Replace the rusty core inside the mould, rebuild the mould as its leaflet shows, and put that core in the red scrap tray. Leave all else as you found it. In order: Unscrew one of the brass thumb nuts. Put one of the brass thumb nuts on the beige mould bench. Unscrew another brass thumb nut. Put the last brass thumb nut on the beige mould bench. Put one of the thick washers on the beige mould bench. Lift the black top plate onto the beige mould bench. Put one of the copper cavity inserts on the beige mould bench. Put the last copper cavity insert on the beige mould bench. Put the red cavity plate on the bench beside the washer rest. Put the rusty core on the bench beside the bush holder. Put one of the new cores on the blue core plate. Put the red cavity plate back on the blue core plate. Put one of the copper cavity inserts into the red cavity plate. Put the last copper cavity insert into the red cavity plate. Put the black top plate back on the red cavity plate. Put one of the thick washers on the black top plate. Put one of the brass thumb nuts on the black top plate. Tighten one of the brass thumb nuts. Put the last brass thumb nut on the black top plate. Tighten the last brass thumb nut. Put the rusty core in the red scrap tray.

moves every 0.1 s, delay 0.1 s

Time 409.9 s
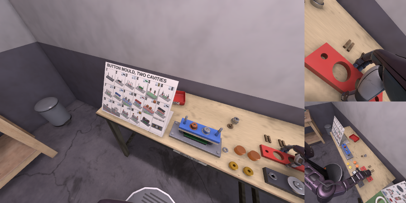C546 R651639295500600500544500590053t513508604i520573605m505573605r492536547l482535543e614562221

hold
hold
R499499499
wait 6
R498499500
hold
hold
R499500500t502520498i499490500m500491499
Rt501507500i500497500m500497500
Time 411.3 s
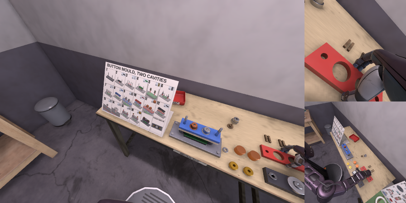C546 R651639295500600500544500590053t513508604i520573605m505573605r492536547l482535543e614562221

Rt500499500i500501500m500501500
Rt500497500i500503500m500503500
Rt500496500i500505500m500505500
R498499500t500494500i500505500m500505500r500500503l500500501
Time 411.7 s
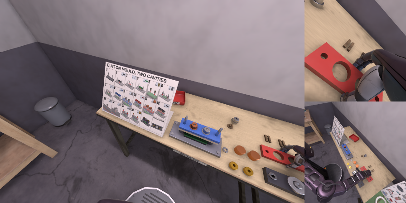C546 R651639295500600500544500590058t513505605i520575605m505575605r492536547l482535543e614562221

Rt500492500i500507500m500507500r500499503l500498504
Rt500493500r500498506l500499503
Ri500502500r500500504
Rt500499500r500500503l501500501
